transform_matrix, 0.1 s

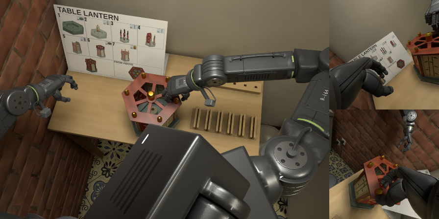R 388 -121 237, 0 0 -100, 36 93 0, 30, tips 12 18 105, 20 61 106, 6 60 106, -8 34 55, -18 33 50. L 516 198 260, -4 -27 -96, -74 66 -15, 30, tips 13 -17 105, 20 -60 106, 5 -60 105, -8 -34 56, -18 -33 50. Base. Camera 81 29 1063, 32 -11 -94, -34 -94 0
right matrix: -0.931 0.365 0.002 0.388 0.365 0.931 -0.003 -0.121 -0.003 -0.003 -1.000 0.237; gripper: 0.030; thumb: 0.012 0.018 0.105; index: 0.020 0.061 0.106; middle: 0.006 0.060 0.106; ring: -0.008 0.034 0.055; little: -0.018 0.033 0.050
left matrix: -0.673 -0.738 -0.041 0.516 -0.704 0.657 -0.270 0.198 0.226 -0.153 -0.962 0.260; gripper: 0.030; thumb: 0.013 -0.017 0.105; index: 0.020 -0.060 0.106; middle: 0.005 -0.060 0.105; ring: -0.008 -0.034 0.056; little: -0.018 -0.033 0.050
base: 0.000 0.000 0.000

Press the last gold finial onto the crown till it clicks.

right matrix: -0.931 0.365 0.002 0.387 0.365 0.931 -0.004 -0.121 -0.003 -0.003 -1.000 0.228; thumb: 0.012 0.017 0.105
left matrix: -0.673 -0.738 -0.040 0.516 -0.704 0.657 -0.270 0.198 0.226 -0.154 -0.962 0.260; middle: 0.005 -0.061 0.105
base: 0.000 0.000 0.001
